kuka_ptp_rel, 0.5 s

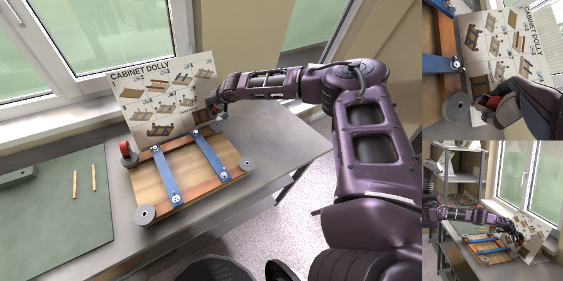R joints 101 39 -121 84 68 -32 12, 643 -182 124, 29 -31 -91, 72 69 0, 23, tips 13 22 104, 18 57 106, 4 57 105, -10 53 102, -23 53 92. Torso joints 578. Base. Head -15 49. Camera 127 -22 556, 63 -17 -76, -26 -97 0

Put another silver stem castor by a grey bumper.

PTP_REL {A1 -1.14, A2 1.16, A3 0.11, A4 1.82, A5 -3.64, A6 0.15, A7 2.78}
GRIP(8.0)
